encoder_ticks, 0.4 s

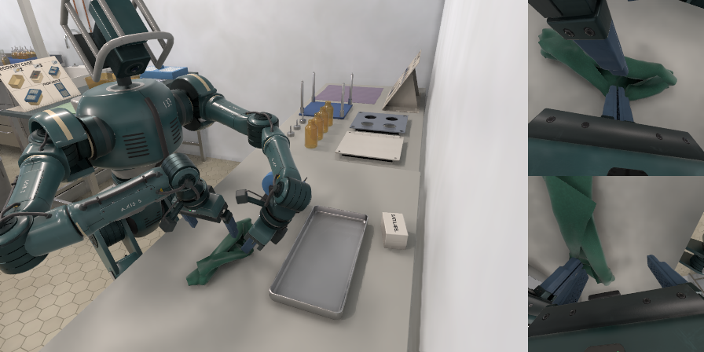R joints 78 39 -75 111 97 -81 -34, 394 -59 941, -10 37 -92, -96 -26 0, 106. L joints 85 -3 -93 40 -62 102 -120, 476 -28 900, -54 -15 -83, -27 96 0, 2. Torso joints 355. Base. Camera 933 -485 1440, -57 67 -48, 77 63 -5
2933,2491,1196,3315,3147,1121,1657,106,3014,2013,991,2501,1344,3211,686,2,355,0,0,2048

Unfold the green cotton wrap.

2933,2491,1196,3315,3147,1121,1656,100,3014,2013,991,2501,1344,3211,686,3,355,0,0,2048
